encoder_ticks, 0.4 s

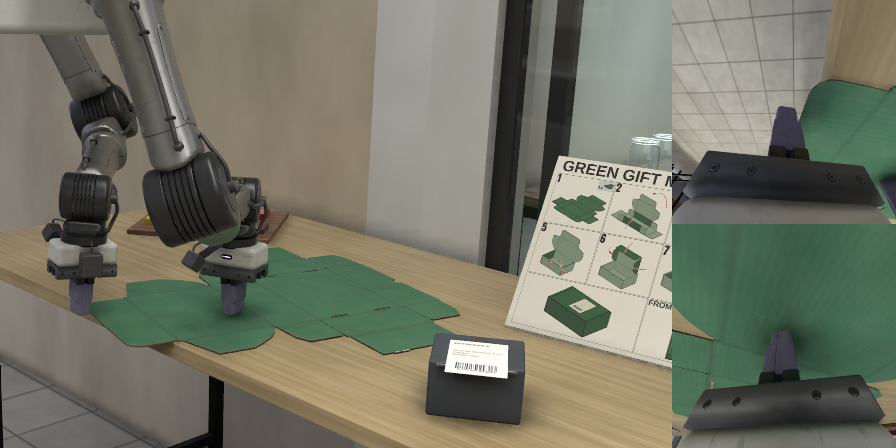R joints 6 28 -55 103 21 -83 20, 288 -131 21, 0 0 -100, -57 82 0, 0. L joints 31 8 -119 103 27 -80 26, 70 -30 20, -7 0 -100, 100 -1 -7, 0. Torso joints 524. Base. Camera -422 -1490 532, 54 81 -24, 84 -54 4
2115,2363,1422,3215,2283,1104,2276,0,2395,2136,697,3214,2354,1143,2348,0,524,0,0,2048

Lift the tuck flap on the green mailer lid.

2115,2356,1420,3188,2280,1124,2270,0,2393,2136,699,3185,2356,1167,2334,1,523,0,0,2048
